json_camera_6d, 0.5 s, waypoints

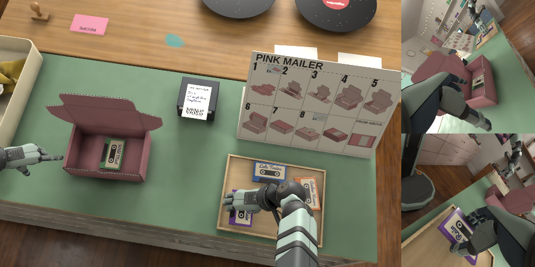R 115 213 1044, 0 38 92, -99 -12 4, 59, tips 13 4 104, 17 75 105, 3 76 105, -11 76 102. L -422 86 1003, 16 31 94, -90 43 1, 61, tips 13 11 103, 13 -89 104, 5 -37 62, -8 -33 56. Base. Camera 1100, 1 -38 -92
{"right": {"position": [0.115, 0.213, 1.044], "rotation": [-0.127, 0.916, -0.379, -0.992, -0.119, 0.044], "gripper": 0.059, "thumb": [0.013, 0.004, 0.104], "index": [0.017, 0.075, 0.105], "middle": [0.003, 0.076, 0.105], "ring": [-0.011, 0.076, 0.102]}, "left": {"position": [-0.422, 0.086, 1.003], "rotation": [0.402, 0.847, -0.347, -0.902, 0.432, 0.008], "gripper": 0.061, "thumb": [0.013, 0.011, 0.103], "index": [0.013, -0.089, 0.104], "middle": [0.005, -0.037, 0.062], "ring": [-0.008, -0.033, 0.056]}, "base": [0.000, 0.000, 0.000]}

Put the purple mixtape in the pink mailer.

{"right": {"position": [0.023, 0.141, 1.022], "rotation": [-0.113, 0.917, -0.382, -0.994, -0.106, 0.039], "gripper": 0.044, "thumb": [0.014, 0.028, 0.102], "index": [0.018, 0.060, 0.104], "middle": [0.003, 0.067, 0.104], "ring": [-0.011, 0.072, 0.102]}, "left": {"position": [-0.422, 0.085, 1.003], "rotation": [0.402, 0.847, -0.348, -0.902, 0.432, 0.009], "gripper": 0.061, "thumb": [0.013, 0.010, 0.104], "index": [0.013, -0.089, 0.104], "middle": [0.005, -0.037, 0.063], "ring": [-0.008, -0.033, 0.056]}, "base": [0.000, 0.000, 0.000]}
